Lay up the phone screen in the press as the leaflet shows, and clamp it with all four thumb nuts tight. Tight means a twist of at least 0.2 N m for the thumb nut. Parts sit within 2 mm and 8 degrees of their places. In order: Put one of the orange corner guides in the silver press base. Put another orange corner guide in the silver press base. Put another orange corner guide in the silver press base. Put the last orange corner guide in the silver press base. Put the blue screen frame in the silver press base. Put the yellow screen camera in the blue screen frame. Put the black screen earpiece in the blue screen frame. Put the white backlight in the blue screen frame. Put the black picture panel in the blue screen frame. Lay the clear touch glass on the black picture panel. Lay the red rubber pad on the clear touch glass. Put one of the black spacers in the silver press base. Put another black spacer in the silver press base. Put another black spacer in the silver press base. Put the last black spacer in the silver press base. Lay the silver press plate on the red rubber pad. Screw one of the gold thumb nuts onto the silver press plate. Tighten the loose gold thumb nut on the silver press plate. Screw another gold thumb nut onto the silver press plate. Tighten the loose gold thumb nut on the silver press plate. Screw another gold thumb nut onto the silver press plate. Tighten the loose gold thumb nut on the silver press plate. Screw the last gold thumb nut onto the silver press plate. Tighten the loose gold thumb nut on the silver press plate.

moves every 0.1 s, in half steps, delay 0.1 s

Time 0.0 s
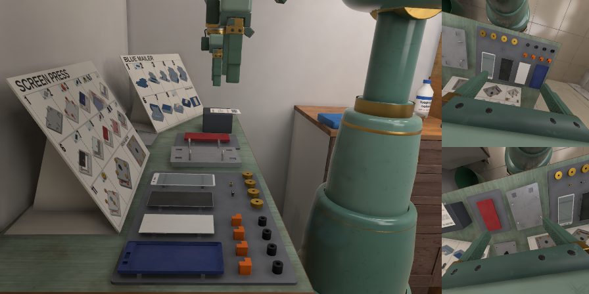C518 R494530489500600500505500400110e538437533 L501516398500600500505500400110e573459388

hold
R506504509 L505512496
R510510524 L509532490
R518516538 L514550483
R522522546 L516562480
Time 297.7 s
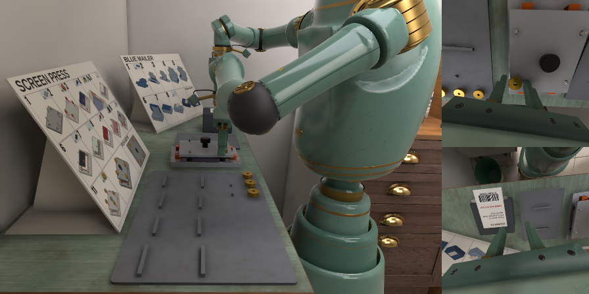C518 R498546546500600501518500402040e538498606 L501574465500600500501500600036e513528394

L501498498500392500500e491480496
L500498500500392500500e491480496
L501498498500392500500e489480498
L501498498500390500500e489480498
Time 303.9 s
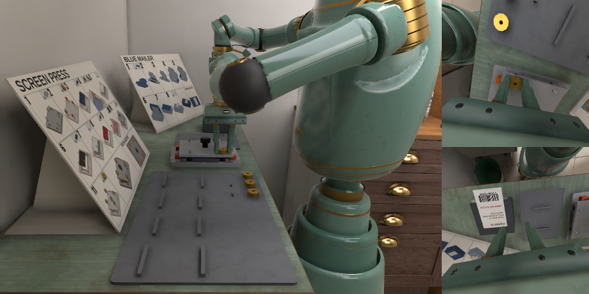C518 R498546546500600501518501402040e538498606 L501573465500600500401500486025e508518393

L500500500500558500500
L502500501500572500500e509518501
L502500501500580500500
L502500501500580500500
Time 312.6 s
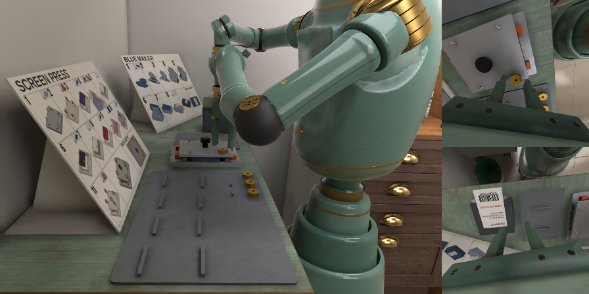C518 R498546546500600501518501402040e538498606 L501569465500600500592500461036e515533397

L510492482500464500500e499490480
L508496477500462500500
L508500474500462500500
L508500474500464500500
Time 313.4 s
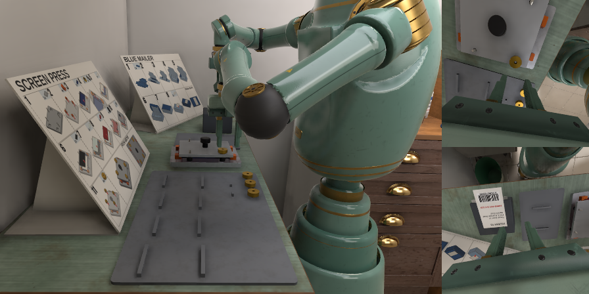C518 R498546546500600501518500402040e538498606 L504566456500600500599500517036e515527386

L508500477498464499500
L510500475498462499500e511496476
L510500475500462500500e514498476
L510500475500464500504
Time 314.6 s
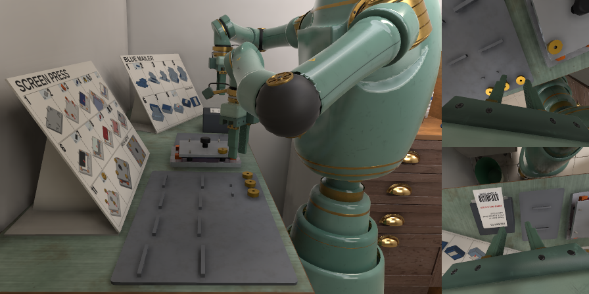C518 R498546546500600501518500402040e538498606 L510567440500600500552500585037e522521369

L508500477500462500500
L510500475500464500500e521498476
L511502476500464500500
L511502476500462500500
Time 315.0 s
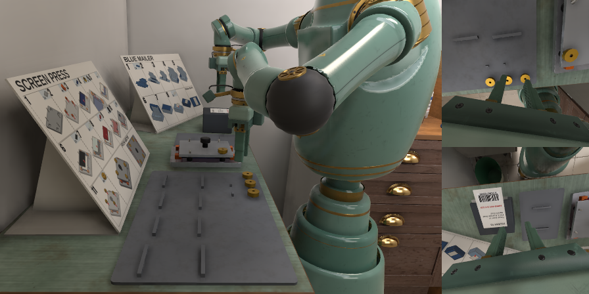C518 R498546546500600501518500402040e538498606 L512567435500600500526500597037e526520364

L511502476500462500500
L508500477500464500500
L508500477500464500500
L510498478500464500500
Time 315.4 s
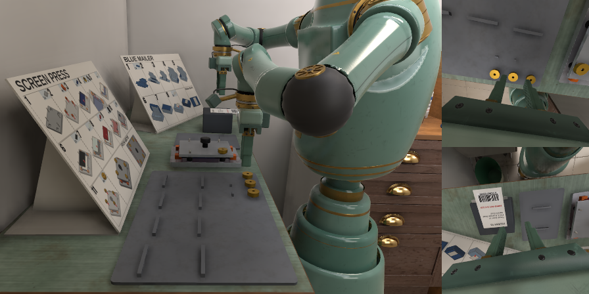C518 R498546546500600501518500402040e538498606 L514567430500600500497500600037e530518359

L510500478500464500500
L508502477500462500500
L507506478500462500500
L507510478498464499500
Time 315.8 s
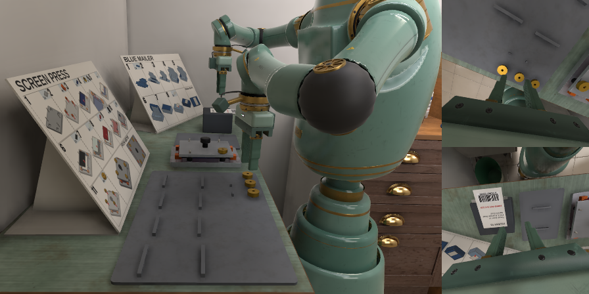C518 R498546546500600501518500402040e538498606 L516568425500600501469499595037e534516355

L508516481498464499500
L507522483500464500500
L508526481500462500500
L510526482500464500500
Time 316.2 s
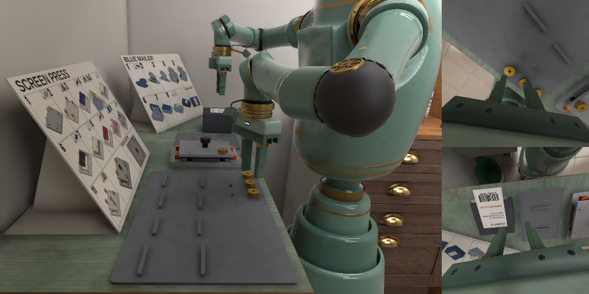C518 R498546546500600501518500402040e538498606 L517571421500600500444500583037e539516352

L508528488500470500500
L504528493500480500500
L501524496500490500500
L499520497
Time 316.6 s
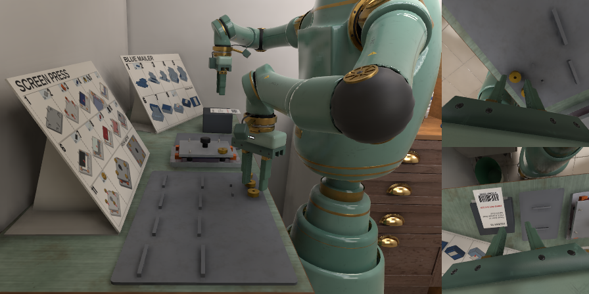C518 R498546546500600501518500402040e538498606 L519577418500600500427500568037e543517350

L500514500
L500510500
hold
hold
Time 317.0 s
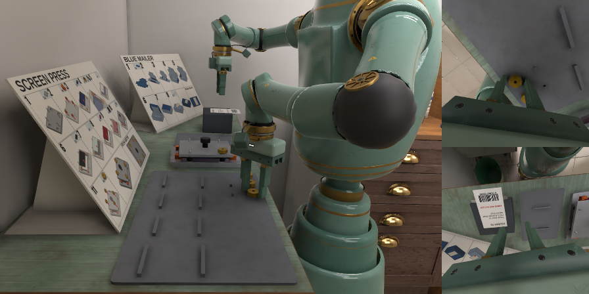C518 R498546546500600501518501402040e538498606 L519581418500600500426500567037e544519350

hold
L500498500500500500497
hold
L500500500500500500497
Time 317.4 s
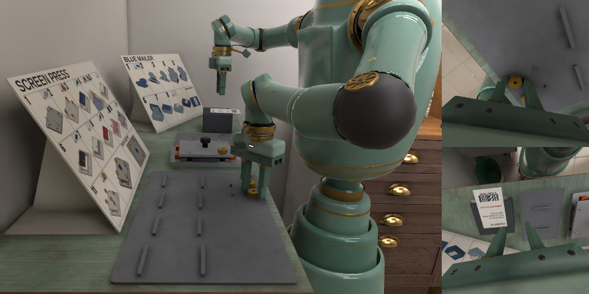C518 R498546546500600501518501402040e538498606 L518581418500600500426500567034e544519350

hold
L500500500500500500497
hold
L502498501500500500497
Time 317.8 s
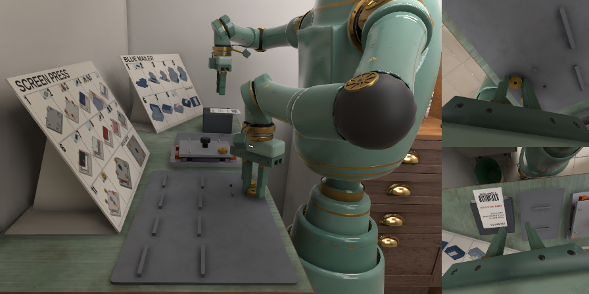C518 R498546546500600501518501402040e538498606 L518581417500600500426500567028e544519350

hold
L500500500500500500497
L500500500
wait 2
L500488500
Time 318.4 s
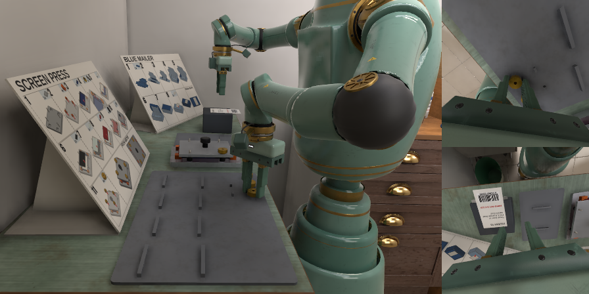C518 R498546546500600501518501402040e538498606 L518581418500600500426500567027e544519350

L502476501500498500500
L497464505500488500500
L494458508500476500500
L493456514500468500500
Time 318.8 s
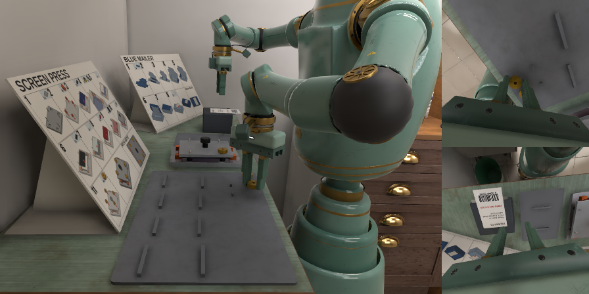C518 R498546546500600501518501402040e538498606 L518575418500600500422500562027e543517350

L490462518500464500500
L489468519500464500500
L489472519500464500500
L487474523500462500500
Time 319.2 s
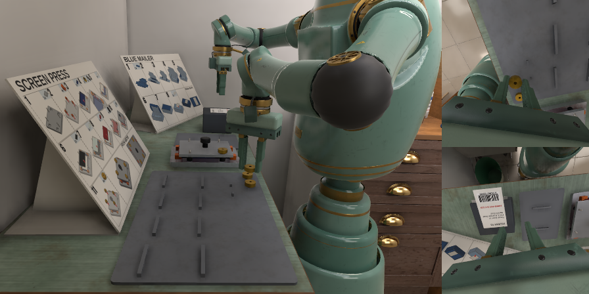C518 R498546546500600501518501402040e538498606 L516568422500600500408500539027e537513352

L486480524500462500500
L485484526500464500500
L483486529500464500500
L482492531500464500500e467500528
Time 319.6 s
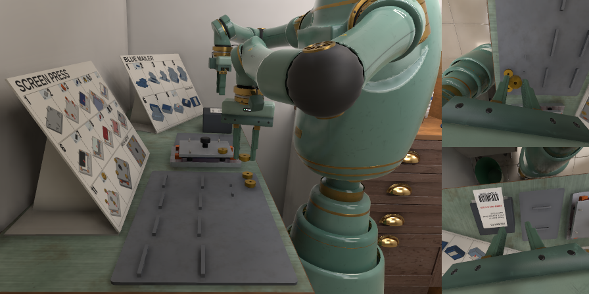C518 R498546546500600501518501402040e538498606 L512564428500600500401500512027e530511356

L482498531500462500500e471504529
L482498531500462500500
L480498533500464500500
L482498534502464501500
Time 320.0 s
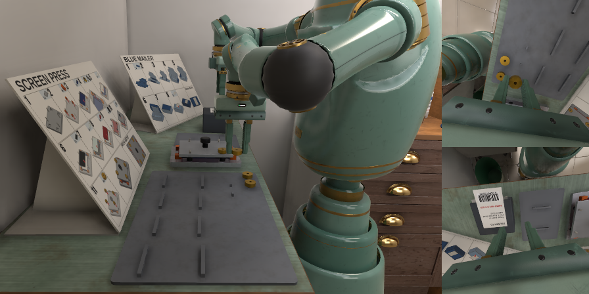C518 R498546546500600501518501402040e538498606 L508563435500600500401500483027e522511363

L482498534502464501500
L482498534500462500500
L480498537500462500500
L481498535500464500500
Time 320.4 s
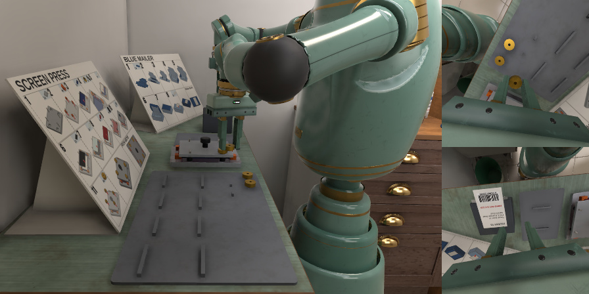C518 R498546546500600501518501402040e538498606 L504563442500600500410500456027e516509370

L482498534502464501500
L482498534502464501500
L480500533500464500500
L480502533500462500500e483500532
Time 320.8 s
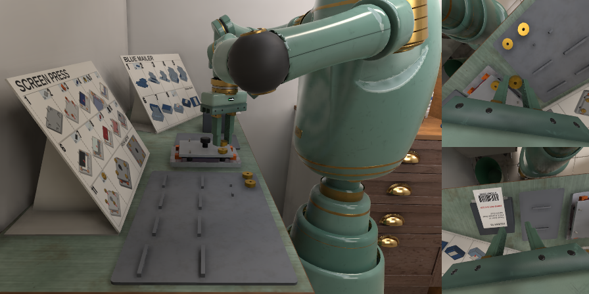C518 R498546546500600501518501402040e538498606 L500563450500600500426500433027e511508377

L480502533500462500500e484502530
L480500530502464501500e484498530
L480500530502464501500e484496530
L482500531500464500500e486494532
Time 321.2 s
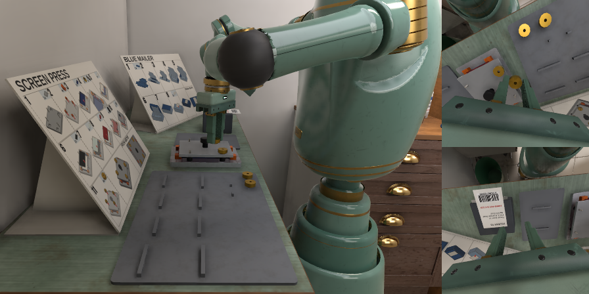C518 R498546546500600501518501402040e538498606 L495563457500600500448500415027e507507385

L483500532500464500500
L485500533502464501500
L482500534502462501500
L479498534500462500500
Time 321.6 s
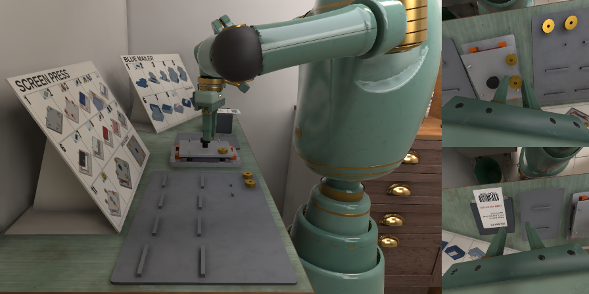C518 R498546546500600501518501402040e538498606 L491564464500600500474500404027e504506392

L480498533499464502500
L483498532499464502500
L482496534502462501500
L482496534502464501500
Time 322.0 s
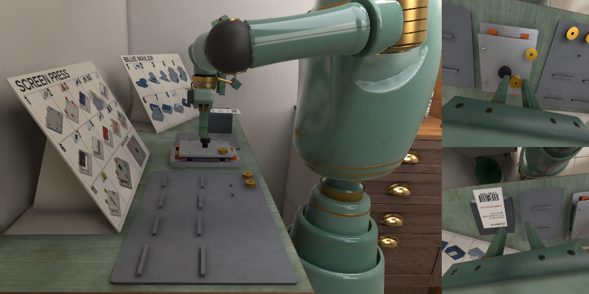C518 R498546546500600501518501402040e538498606 L487564471500600499502499400027e501503400

L484498535500464500500
L481498535500464500500
L479498534502464501500e497500537
L479500534502462501500e497502537
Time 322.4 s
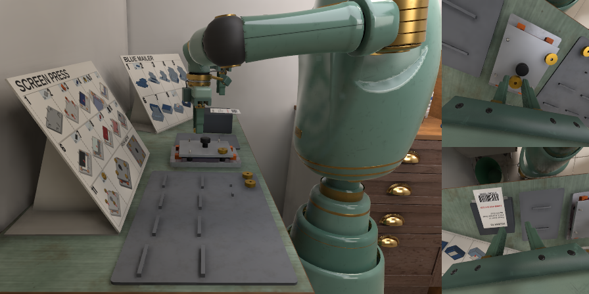C518 R498546546500600501518501402040e538498606 L483563479501600499530499404027e500501408

L482502534502462501500e498498539
L484504530499464502500e500496536
L486508524499464502500
L489516519502462501500
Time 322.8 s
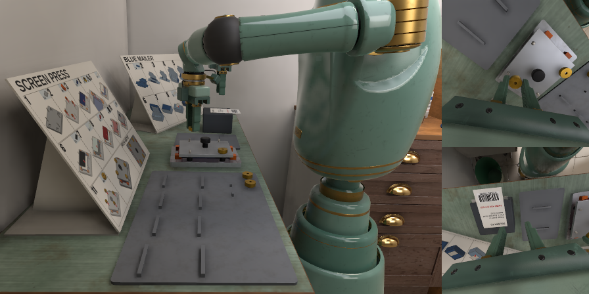C518 R498546546500600501518501402040e538498606 L479564486500600499555499417027e500501417

L491520513502464501500
L494520508500474500500
L498516506502484501500
L499510502
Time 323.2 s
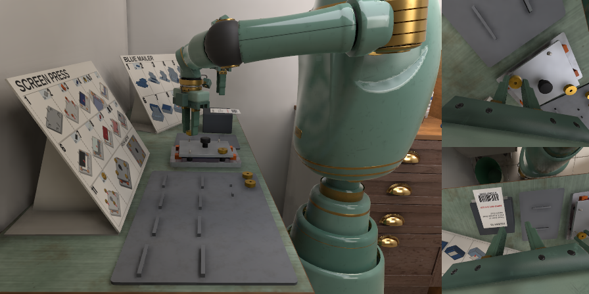C518 R498546546500600501518501402040e538498606 L477569489501600500573499432027e500502421

L498506499
L501502498500500500500
hold
hold
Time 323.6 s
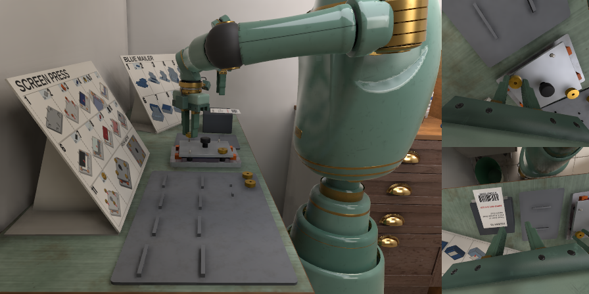C518 R498546546500600501518500402040e538498606 L477570489500600500574500433027e500503421

hold
L500500500
L498502499
L498502499
L498502499
L500502500
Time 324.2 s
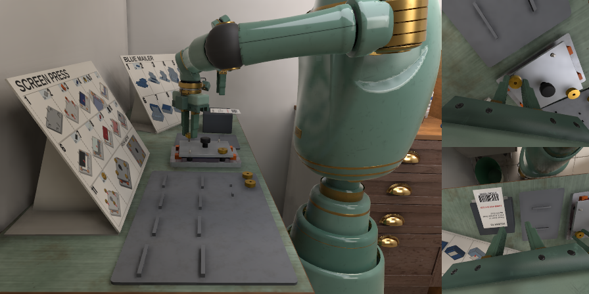C518 R498546546500600501518500402040e538498606 L476570489500600500574500433027e500503421

L500502500
L501502498
hold
hold
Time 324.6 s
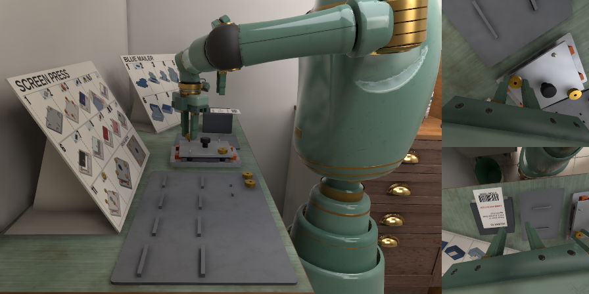C518 R498546546500600501518500402040e538498606 L476571489500600500574500433027e500504422

hold
L502500501
L502502501
L501504498
L501504498
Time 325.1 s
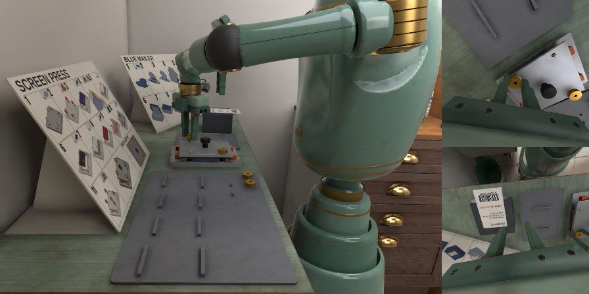C518 R498546546500600501518500402040e538498606 L476572489500600500574500433027e500504422

L502504501
hold
hold
L502502501500522500500
L500502500500546500500
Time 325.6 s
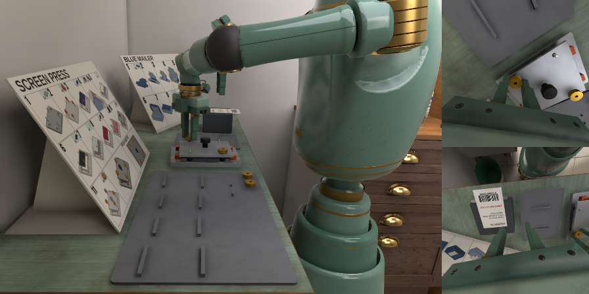C518 R498546546500600501518501402040e538498606 L476572489500600500574500433027e501504422

L500502500500566500500
L500500500500582500500
L500500500500590500500
L500500500500594500500
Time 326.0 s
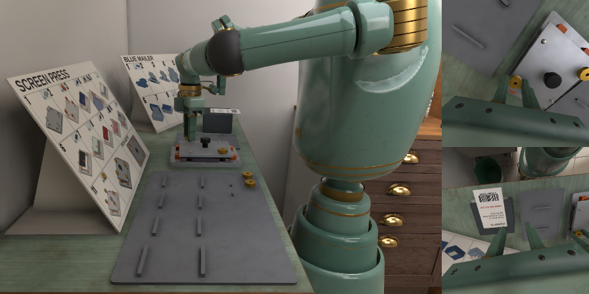C518 R498546546500600501518500402040e538498606 L476572489500600500536500407027e501507421

L500502500500594500500
L501502498500592500500
L501502498500592500500
L501502498500592500500
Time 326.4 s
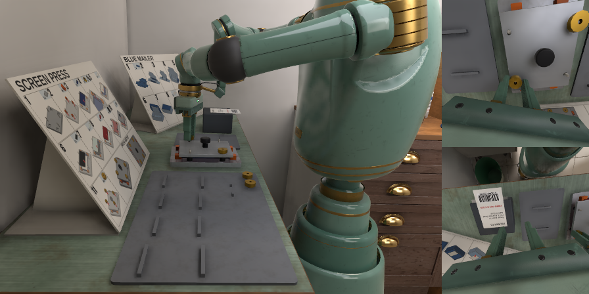C518 R498546546500600501518500402040e538498606 L476572489500600500467500405027e502510421

L501502498500592500500
L501502498500590500500
L501502498500592500500
L501502498500592500500
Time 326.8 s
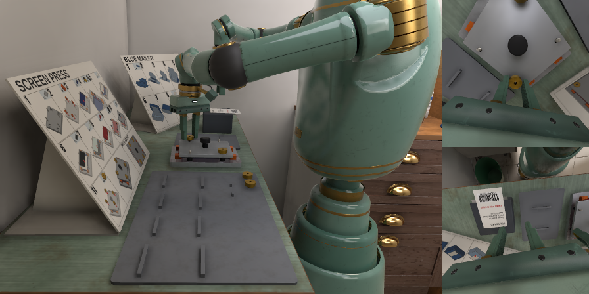C518 R498546546500600501518500402040e538498606 L476572489500600500414500448027e503513421

L501502498500590500500
L500502500500590500500
L500502500500592500500
L500502500500592500500
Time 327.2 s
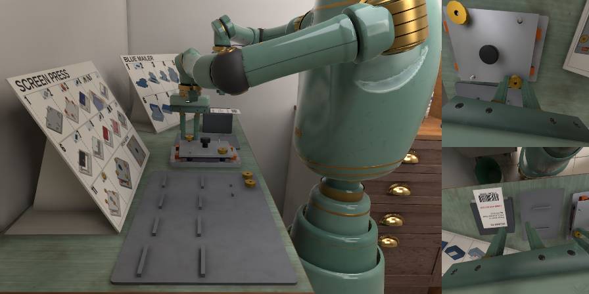C518 R498546546500600501518500402040e538498606 L476572489500600500401500515027e504515422

L500502500499592502500
L500502500499592502500
L500502500500592500500
L501502498500590500500
